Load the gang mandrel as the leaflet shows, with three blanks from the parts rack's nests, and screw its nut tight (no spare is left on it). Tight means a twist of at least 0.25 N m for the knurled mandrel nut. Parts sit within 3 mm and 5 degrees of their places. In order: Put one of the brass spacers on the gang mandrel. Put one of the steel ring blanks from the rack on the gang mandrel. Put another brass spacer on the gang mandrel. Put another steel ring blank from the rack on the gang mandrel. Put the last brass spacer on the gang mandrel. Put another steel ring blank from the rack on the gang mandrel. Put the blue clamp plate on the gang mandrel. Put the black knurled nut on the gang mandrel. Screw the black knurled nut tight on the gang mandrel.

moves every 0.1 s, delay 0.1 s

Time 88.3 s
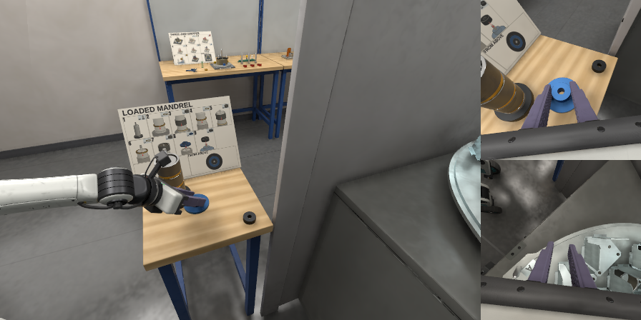C536 R630571284493596525549481585030e630532197 L465613366535572560585503447036e378546289

L493444509500488499500
L490446512501488500500
L482453520501487500500
L472464529501485499500
L465482536501486499500
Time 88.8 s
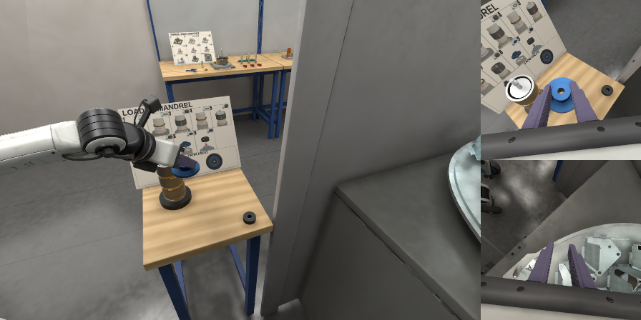C536 R630571284493596526549481585030e630532197 L458585374520572567595502469036e380544292

L463497539501488500500
L465503537501490500500
L471502531501491500500
L483501517
L495499505
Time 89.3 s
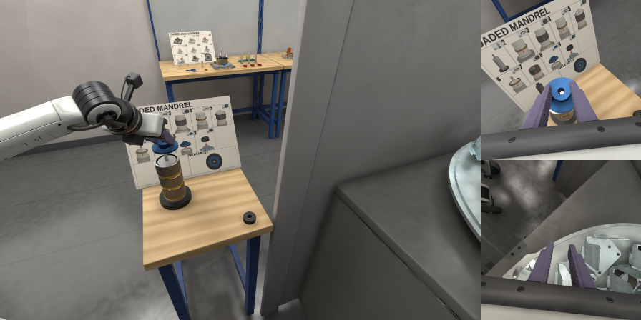C536 R630571284493596525549481585030e630532197 L440584392507572569599502489036e382546294

hold
hold
hold
hold
L500501499
L500503499
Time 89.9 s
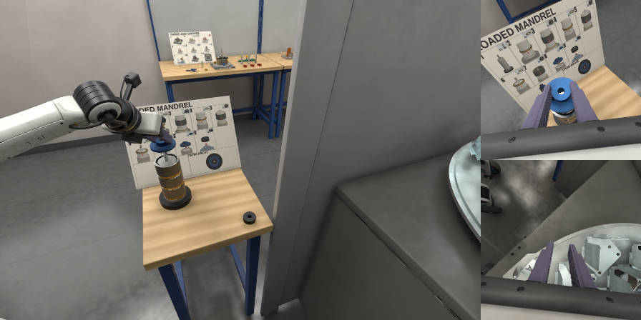C536 R630571284493596525549481585030e630532197 L440585392506571570599502489036e381546294

L501504499
L501505499
L500505499
L500505500
L500504500
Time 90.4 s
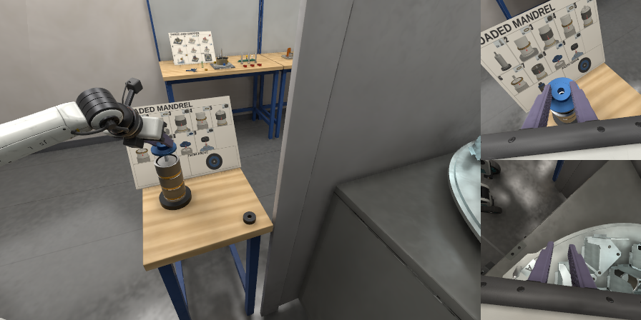C536 R630571284493596526549481585030e630532197 L440588392506571570599502489036e381547294

L500503500
hold
L499499500
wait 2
L500504500
L500510499
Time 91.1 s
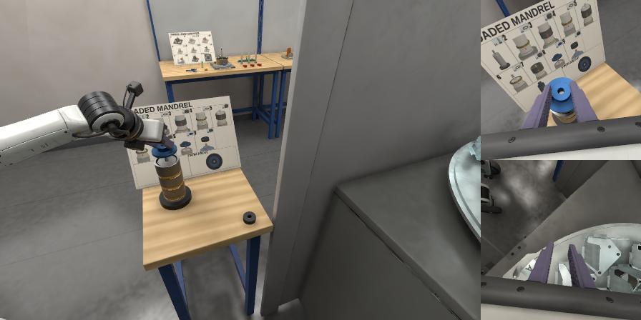C536 R630571284493596526549481585030e630532197 L440589392507572570599502489036e381547294

L500515500e500500500
L500516500e500501500
L500514501e501502501
L499508500e501500501
hold
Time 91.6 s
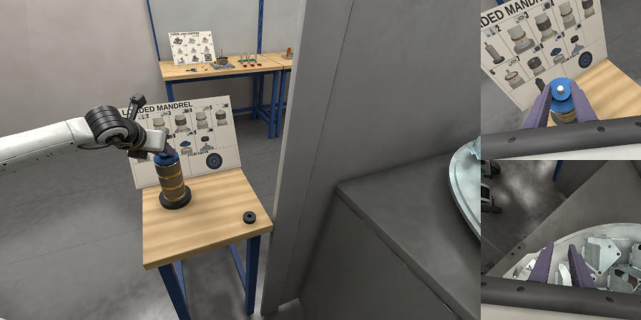C536 R630570284493596526549481585030e630532197 L440596392506572570599502489036e381547294

hold
L499501500500499500500
hold
hold
L499501500499500500525
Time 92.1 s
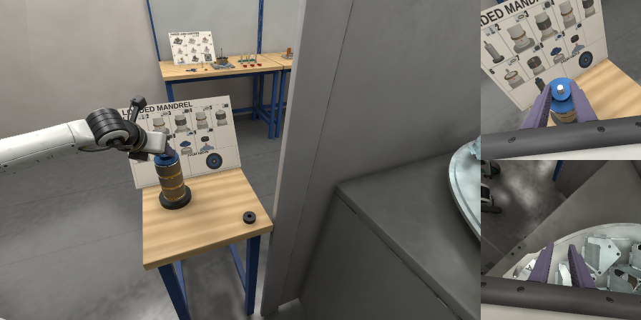C536 R630571284493596526549481585030e630532197 L440597393506571570599502489036e381547294

hold
hold
hold
hold
L501500499500500500500
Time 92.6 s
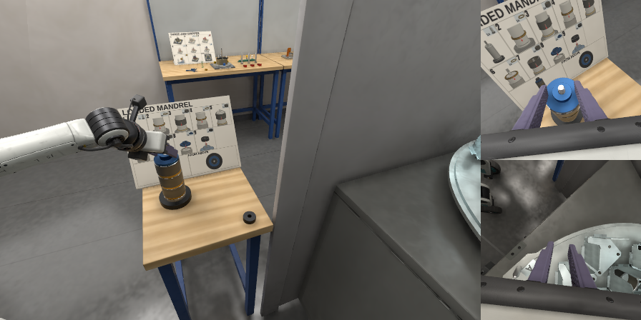C536 R630571284493596526549481585030e630532197 L440597393506572570599502489061e381547294

L501500499
hold
hold
L500500500
L499500498
L498499484
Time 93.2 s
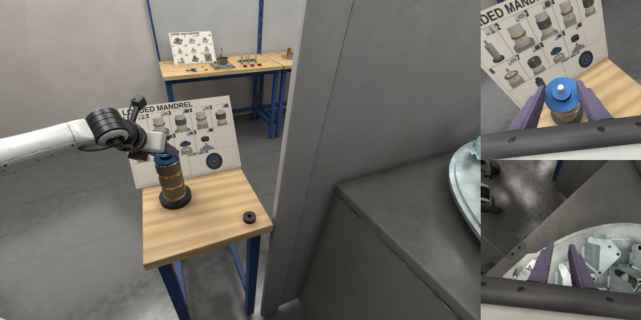C536 R630571284493596526549481585030e630532197 L440597392506571570599502489061e381547293

L498500468
L502501453497503502500
L511505444492506504500
L526513448486510506500
L541520456482513508500
